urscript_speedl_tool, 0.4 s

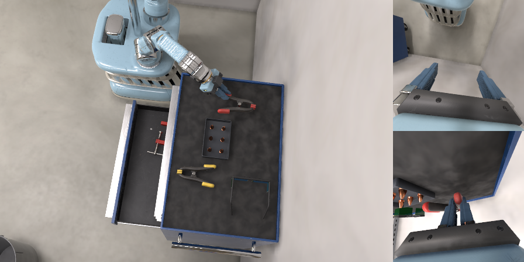R 184 1436 659, 68 68 -28, 37 0 93, 14. L 206 1562 1436, 0 100 0, 11 0 99, 94. Camera 1893, 4 94 33, 100 -4 0

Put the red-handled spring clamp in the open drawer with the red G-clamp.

speedl(in_tool([0.006, -0.008, -0.042, 0.00, 0.00, 0.00]), a=5) # right
rq_move(254) # right
speedl(in_tool([0.001, 0.000, 0.000, 0.00, 0.00, 0.00]), a=5) # left
rq_move(0) # left
